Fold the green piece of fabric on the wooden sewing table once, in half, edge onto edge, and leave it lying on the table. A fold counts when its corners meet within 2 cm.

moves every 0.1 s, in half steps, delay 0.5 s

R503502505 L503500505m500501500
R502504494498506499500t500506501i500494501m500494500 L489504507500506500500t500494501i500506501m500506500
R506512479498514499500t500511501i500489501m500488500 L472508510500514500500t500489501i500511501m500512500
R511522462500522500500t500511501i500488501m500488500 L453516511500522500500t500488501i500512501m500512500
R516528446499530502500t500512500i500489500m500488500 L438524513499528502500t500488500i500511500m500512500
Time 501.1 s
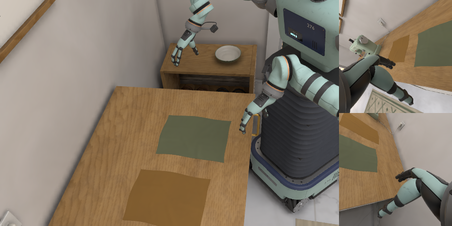C546 R490702516500600501415501448081t513490603i518589604m503590605e515658607 L540704427500600500586500552081t513510603i518411604m503410605e616666388

R519532437499534502500t500511500i500489500m500488500e447524378 L431530513499532502500t500489500i500511500m500511500
R521534435499534502500t500505500i500498500m500498500e457490372 L431532513499534502500t500494500i500503500m500502500
R521538435499532502500t501519498i500488499m500493499e468470369 L432534511499536502500t501480498i500512499m500507499
R521540437499532502500t500503500i500497500m500497500e480476371 L434536512499534502500t500497500i500502500m500503500
R520544439498534501500t501514498i500490499m500493499e491494370 L431538513501534504500t501487498i500510499m500507499
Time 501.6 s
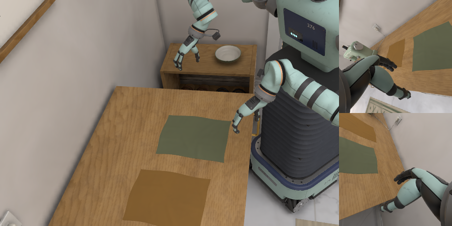C546 R491705509500600501409501459064t513501605i518577606m503578605e509662599 L532707428500600500591500540064t513499605i518423606m503423605e612670389

R520548439498534501500t500494500i500503500m500500501e501504371 L431542515501534504500t499507500i500497500m500500501
R521552437500534500500m500501500e511508372 L431548513499534502500m500499500
R521554437500534500500e523512375 L431548513499534502500
R518550447498528501500e526520393 L442544514501530504500m500499500
R515538458498522501500e525524418 L457534512501522504500t500501500
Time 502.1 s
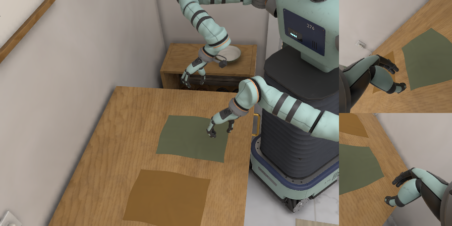C546 R497717488499600501400499494036t513517604i518564605m503567605e499657562 L510718430500600500600500505036t513483604i518436605m503433605e600683397

R511524476498514499500e518524447 L474520509499514502500
R506508493
R503502503
hold
L503500503
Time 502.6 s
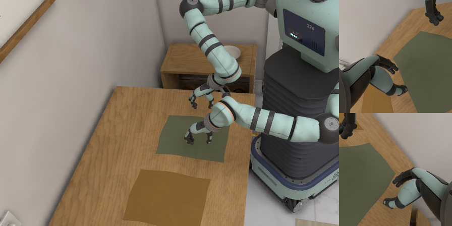C546 R501730473499600501402498522044t513511604i518567605m503568605e503656537 L494730432500600501598500478044t512489604i518433605m503432605e590688406

R492512506 L494512507
R479530508e503526489 L480528511
R472540510e507524485 L475536513
R474540511e507526483 L478538512498500501500
R485534508e508526481 L489534509
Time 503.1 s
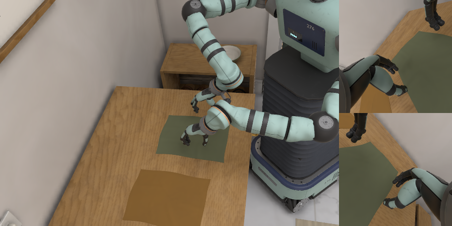C546 R502731471499600500403499526044t513511604i518567605m503568605e505657532 L491731432499600501597501474044t512489604i518433605m503432605e588689408

R496528505e508528479 L500526506
R501520502e508526479 L505518504
R503518503e509524478 L507516504
R503514505e508522479 L507510506
Re507522485 L507502506
